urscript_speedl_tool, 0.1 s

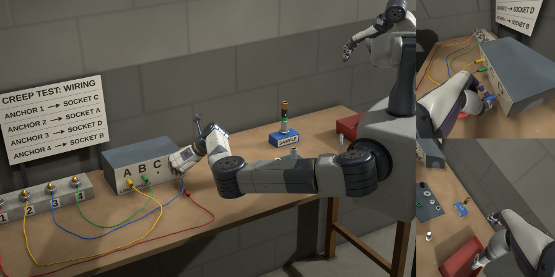R 527 663 1914, 0 100 0, -79 0 62, 96, tips 15 -12 123, 21 106 124, 4 106 125, -13 107 122, -28 104 102. L -153 965 1684, -23 86 45, 89 0 46, 3, tips 17 -33 125, 16 -57 126, 7 -45 63, -10 -43 56, -22 -42 51. Base. Camera 1022, -2 45 89, 100 4 0

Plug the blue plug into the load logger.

speedl(in_tool([0.000, 0.000, 0.000, 0.00, 0.00, 0.00]), a=5) # right
rq_move(0) # right
set_thumb([0.000, 0.000, 0.000]) # right
set_index([0.000, 0.000, 0.000]) # right
set_middle([0.000, 0.000, 0.000]) # right
set_ring([0.000, 0.000, 0.000]) # right
set_little([0.000, 0.000, 0.000]) # right
speedl(in_tool([0.009, -0.001, 0.000, 0.00, 0.00, 0.00]), a=5) # left
rq_move(255) # left
set_thumb([0.000, 0.000, 0.000]) # left
set_index([0.000, 0.000, 0.000]) # left
set_middle([0.000, 0.000, 0.000]) # left
set_ring([0.000, 0.000, 0.000]) # left
set_little([0.000, 0.000, 0.000]) # left
set_base([0.000, 0.000, 0.00])
